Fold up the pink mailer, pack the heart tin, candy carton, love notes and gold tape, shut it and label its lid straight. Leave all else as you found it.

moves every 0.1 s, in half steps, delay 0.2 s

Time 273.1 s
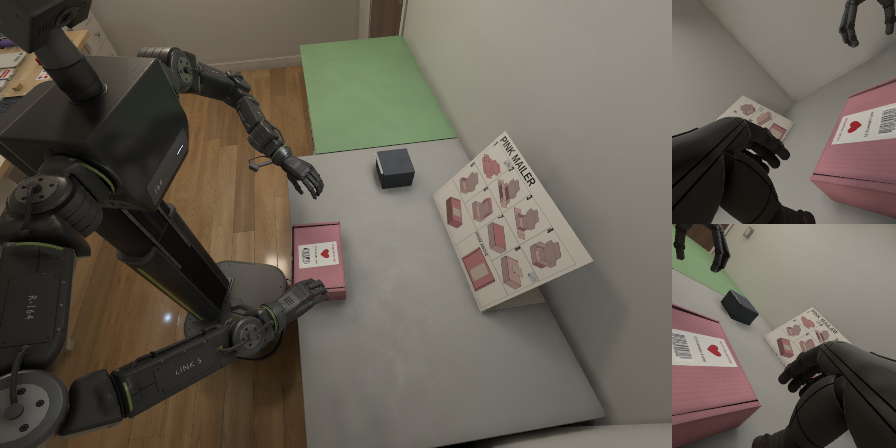C557 R478680317529592528567460562053t513507605i518572605m503572605r489572602l477574592e400610253 L474680398532592476427540555053t512493604i518428605m503428605r489428603l477426592e409652489

hold
hold
hold
R499500502
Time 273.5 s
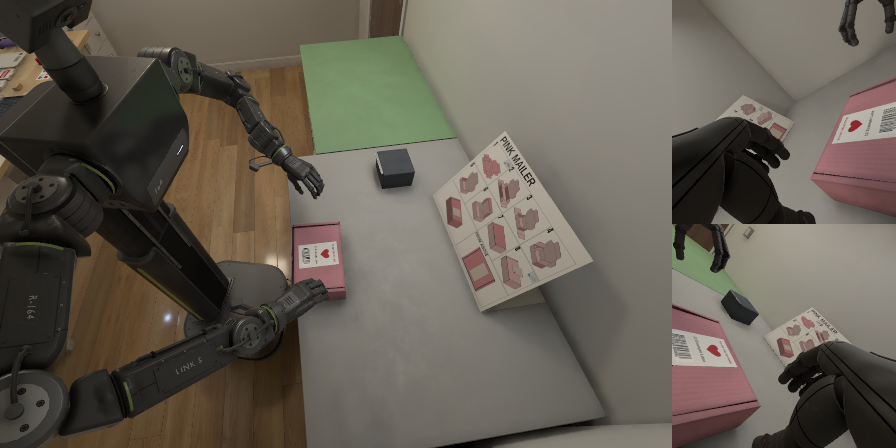C557 R478680317529592528567460562053t513507605i518572605m503572605r489572602l477574592e400609253 L474680398532592476427540555053t512493604i518428605m503428605r489428603l477426592e409652489

hold
hold
hold
hold
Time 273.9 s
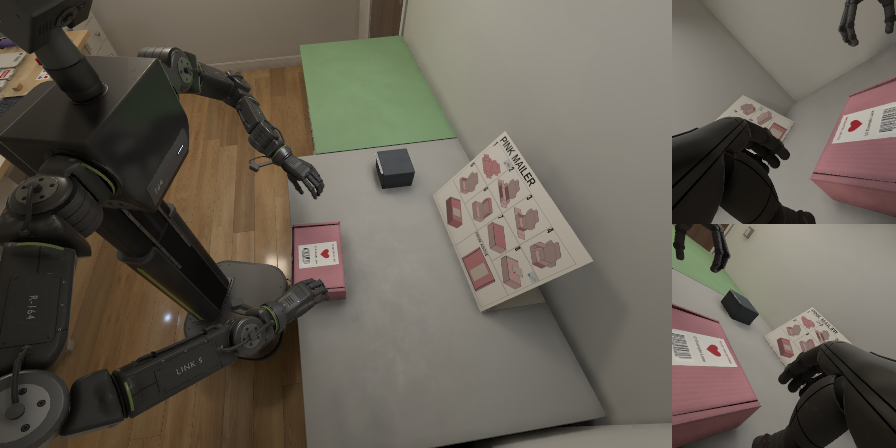C557 R478680317529592528567460562053t513507605i518572605m503572605r489572602l477574592e400610253 L474680398532592476427540555053t512493604i518428605m503428605r489428603l477426592e409652489

hold
hold
hold
hold
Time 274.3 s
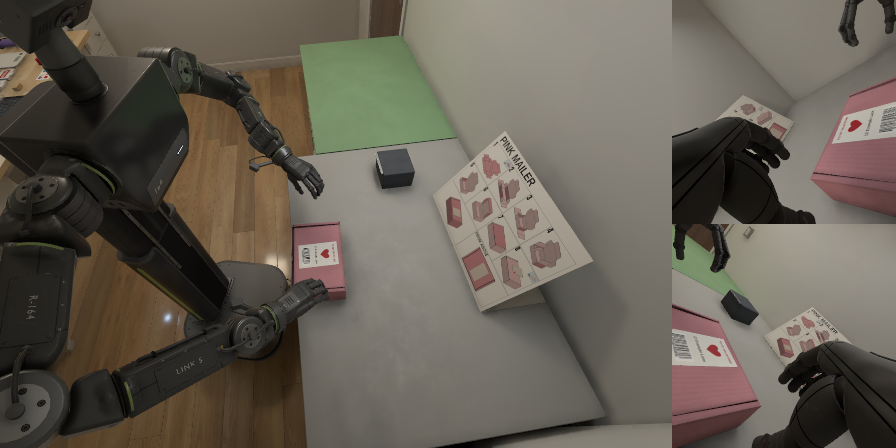C557 R478680317529592528567460562053t513507605i518572605m503572605r489572602l477574592e400610253 L474680398532592476427540555053t512493604i518428605m503428605r489428603l477426592e409652489

done
